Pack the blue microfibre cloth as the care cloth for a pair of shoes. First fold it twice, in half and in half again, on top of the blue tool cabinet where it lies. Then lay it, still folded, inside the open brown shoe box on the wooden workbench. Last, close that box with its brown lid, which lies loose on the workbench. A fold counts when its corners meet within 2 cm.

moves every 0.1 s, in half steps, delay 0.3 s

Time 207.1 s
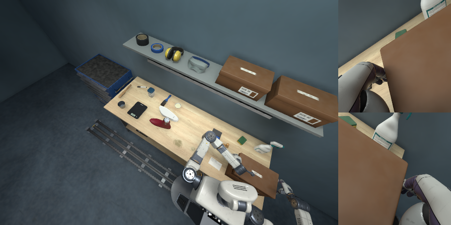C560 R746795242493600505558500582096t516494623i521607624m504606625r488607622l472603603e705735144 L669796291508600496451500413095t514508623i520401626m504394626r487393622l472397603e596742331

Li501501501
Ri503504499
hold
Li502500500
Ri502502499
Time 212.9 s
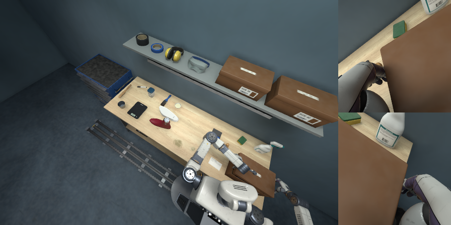C560 R747803244483599501556509582094t515493623i520598626m504606625r488607622l472603603e709736149 L670797291498600492453492412095t514508623i521401626m504394626r487393622l472397603e598742330

R483498500
L498500496
Ri502498501
hold
Ri502499500 Li502500500
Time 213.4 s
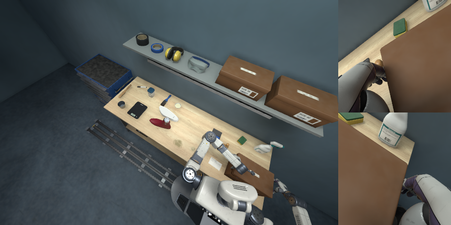C560 R744803243483599501556509582094t515493623i521597626m504606625r488607622l472603603e708736148 L667798291498600492453492412095t514508623i521401626m504394626r487393622l472397603e597743331

hold
Ri502500500
hold
hold
Li501500500
hold
hold
Li501500500
hold
hold
Li501501500
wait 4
Ri501500500
hold
Li502501501
hold
hold
Ri502501500
Li501502500
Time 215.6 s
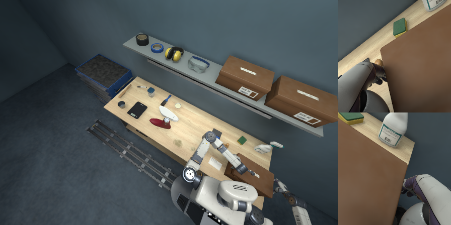C560 R744803243483599501556509582094t515492622i520597626m504606625r488607622l472603603e708736148 L667798290498600492453492412094t514508623i521403626m504394626r487393622l472397603e597743331

Li501501500
Li501500500
Ri503500500
hold
Li501500500
hold
Li502499500
hold
hold
Li502500500
hold
Ri502500500 Li501499499
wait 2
Ri502499500 Li501500501
Li501501501
Li502500500
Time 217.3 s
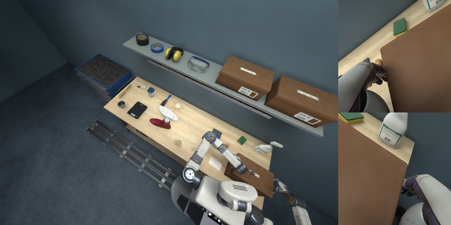C560 R744803243483599501556509582094t515493623i521598626m504606625r488607622l472603603e708736148 L667798290498600492453492412094t514508623i521402626m504394626r487393622l472397603e597743331

hold
hold
hold
Ri502499500
Li501500500
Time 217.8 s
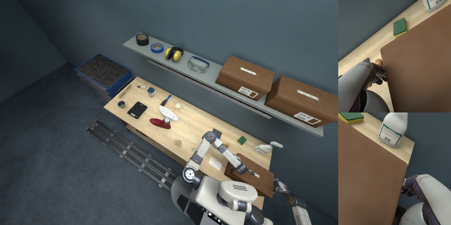C560 R744803243483599501556509582093t515493623i521596626m504606625r488607622l472603603e708736148 L667798290498600492453492412094t514508623i521402626m504394626r487393622l472397603e597743331

Ri502498501
Li501501501
Ri502498501
Ri502497501 Li501501500
Ri502498500 L503502497501500499500i501501500
R492502503503498497500i502499500 L503506497i502500499
R492504503501498496500 L503510497501500496500i502498499e501500499
R492504503501498496500i502498501e496504496 L503512497503500494500e500500497
R492502503503498494500 L501512496
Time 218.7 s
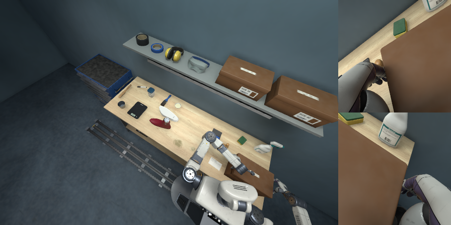C560 R744803243483599501556509582094t515492622i521595627m504606625r488607622l472603603e708736148 L666798290499600492453492412095t514508623i521402626m504394626r487393622l472397603e597743331

R492502503503498494500i502498500 L503512497503500497500i501499500
R492502503501498496500i502500500 L503510497504500496500i501500501
R492502503501498496500 L501512499503500494500i501501501
R492504503501498496500i502501500 L501512499503500494500i501502501
R492504503500498494500 L500514497501500496500
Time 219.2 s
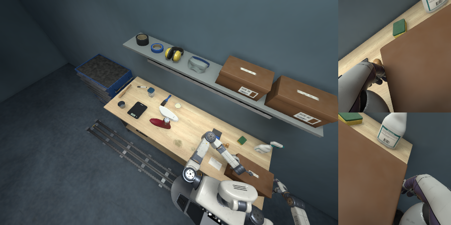C560 R744804243487599503557505582094t515491622i521595627m504606625r488607622l472603603e707736147 L666801290502600493453495412094t514508623i521402626m504394626r487393622l472397603e596744331

R493504504500498494500 L501514496503500497500
R492502503503498494500 L503512497503500497500i502500500
L503508497501500496500
Li502499499
R493500504
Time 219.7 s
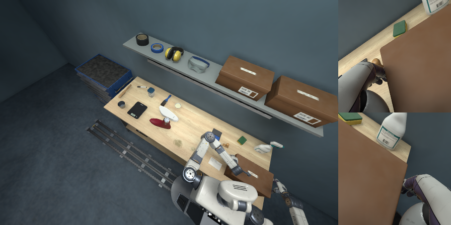C560 R744805243492600504557501582094t515492622i521596626m504606625r488607622l472603603e706736146 L666805290506600495453499412095t514508623i520402626m504394626r487393622l472397603e595746332

Li501498499
L504500498501500501500i501499500
R494500503 Li501501501
L504498496
Li501500500
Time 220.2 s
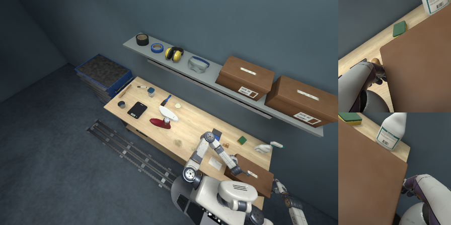C560 R744805243493600505557500582094t515492622i521597626m504606625r488607622l472603603e706736145 L666806290508600495453500412094t514508623i521402626m504394626r487393622l472397603e595747332

Ri502499500
hold
Li502499500
Ri502498501
Ri502497501
Ri502498501
Ri503500500
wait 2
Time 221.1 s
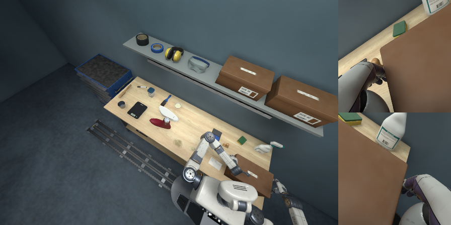C560 R744805243492600505557500582094t515492622i521596626m504606625r488607622l472603603e706736145 L666806290508600496453500412095t514508623i521401626m504394626r487393622l472397603e595747332

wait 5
Ri502499500
hold
Li501499500
Ri502498501
hold
hold
R494510503i502500500 L504508498
R494520503 L504518498i502499499
R494526503i502501499 L504526498
R494526503i502501500 L506524497i502498499
R493516504i501500500 L504516498i501499500
R493508504i501498501 Li501501501
Ri501498500 L504502498
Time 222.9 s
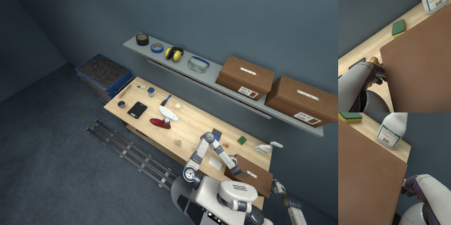C560 R744808243492600505557500582094t516492622i521596626m504606625r488607622l472603603e707736146 L666809290508600496453500412095t514508623i521401626m504394626r487393622l472397603e595749332

Li501501500
Ri502499500
hold
Li501501500
Li501502501
R494504503i502498501 Li501503501
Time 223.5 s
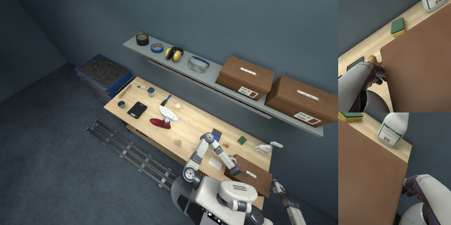C560 R744810243493600506556500583094t515492622i520596626m504606625r488607622l472603603e707736147 L666811290508600496453500412096t514508623i521401626m504394626r487393622l472397603e595750331

hold
R499500501 L501498499i501502500
R507490496i502497501 L493488504e497486503
R513472493499500499500 L487470507i501501501e492472509
R510444493t501499500i501499500 L490444507i501497500
R499428499t498497501i499508498 L497426500t498503501i500493499
R486422506499500499500i499511497 L511422494501500501500i499492498
R471440516496500496500t497498500 L529438484503500506500t497503500
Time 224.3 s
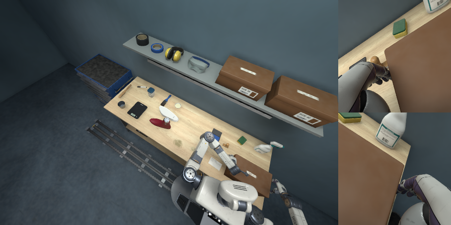C560 R745808243493600505556500583094t518491622i522594627m504606625r488607622l472603603e707736146 L665808291508600496453500412094t518508623i522403626m504394626r487393622l472397603e594748332

R454466528496500493500i499505499 L552468472503500508500
R444492535494500492500 L564492464504502510500e565482449
R447510533494502492500i500501500 L560510466506502508500i500498499e561494450
R460518525e517506519 L545516476504502507500e546498461
R476522513497500497500 L522522488e523510478
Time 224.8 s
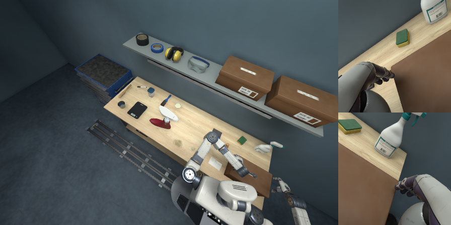C560 R739792246497600503557500582096t515488623i521605624m504606625r488607622l472603603e705735144 L671793287504600497453500412096t515512623i521396625m504394626r487393622l472397603e599740329

R490524504 L506524497e510516493
R499522501e504502504 L500522500e500524500
R499522501 L500522500e500524500
Rm500500501e502498504 L500520500e499522499
hold
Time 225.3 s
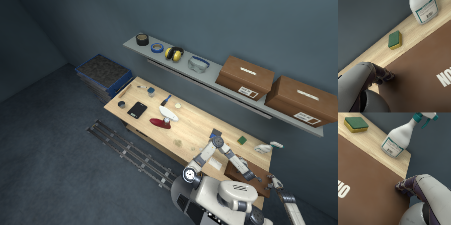C560 R732797250500600500557500582096t515488623i521606624m504606625r488607622l472603603e708736148 L678797283500600500452500412096t515512623i521398626m504394625r487393622l472397603e609740321

Li501495498
Li501494498
Li501493498m500502502
Rm501499501 Lm500503502
Rt501500500 Li500499500
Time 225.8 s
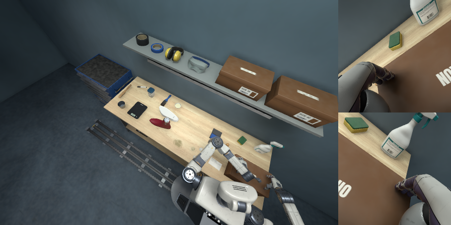C560 R732798250502600501557498582096t515488623i521606624m504607625r488607622l472603603e709736148 L678798283501600502452502412096t515512623i521398625m504392624r487393622l472397603e609743321

R501506501 L502512504
R504484501 L502488504i500502501m500503502
R506454500m501498501 L499460504
R510430490m500499500 L489434503
R512420476 L470422502m500499499e482438513
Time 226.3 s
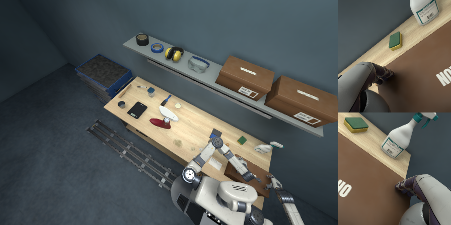C560 R732797250501600501557499582096t515488623i521606624m504607625r488607622l472603603e708736148 L678797283501600502452502413096t515512623i521394624m504393625r487393622l472397603e609743321

R520420458 L450418500e471402516
R528422450 L439420503e461394518
R537424444m500501500e468494470 L436424506e451388514
R535434448e474506475 L438434507e446392507
R522456465 L459456505e462424500
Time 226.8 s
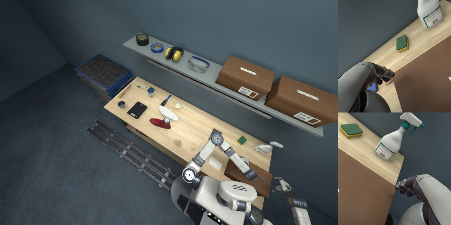C560 R735780244500600500557500582096t516488623i521606624m504606626r488607622l472603603e705737144 L672781284500600500452500412096t515512623i521394624m504394625r487393622l472397603e605731323

L482480502e483466498
R501500499500500500500
hold
hold
hold
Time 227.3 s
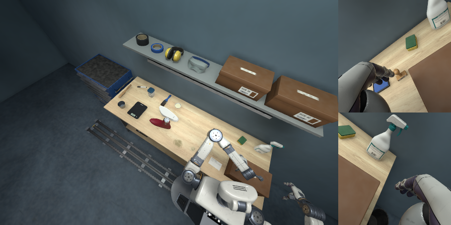C560 R740769235500600500557500582096t516488623i521606624m504607626r488607622l472603603e700736139 L661769285500600500452500413096t515512623i521394624m504394625r487393622l472397603e595710325

hold
R501498499 L498500496
R503498497 L501500496
hold
hold
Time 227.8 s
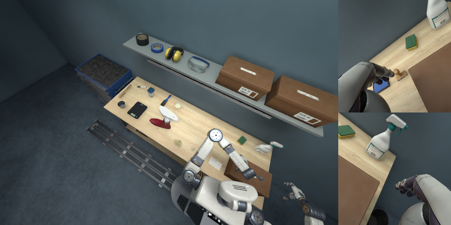C560 R741769236500600500557500582096t516488623i521606624m504607626r488607622l472603603e699736139 L662769285500600500452500413096t515512623i521394624m504394625r487393622l472397603e595710325

hold
hold
hold
hold
hold
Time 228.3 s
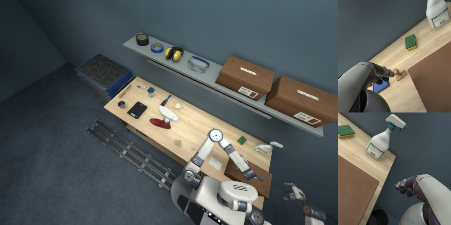C560 R741769235500600500557500582096t516488623i521606624m504607626r488607622l472603603e699736139 L662769284500600500452500413096t515512623i521394624m504394625r487393622l472397603e596710325

hold
hold
hold
hold
hold
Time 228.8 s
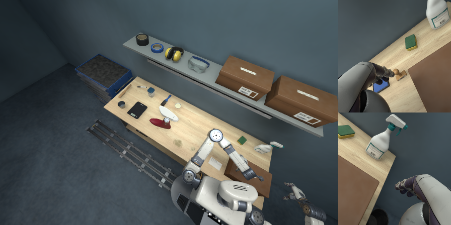C560 R741769235500600500557500582096t516488623i521606624m504607626r488607622l472603603e699736139 L662769284500600500452500413096t515512623i521394624m504394625r487393622l472397603e596710325

done
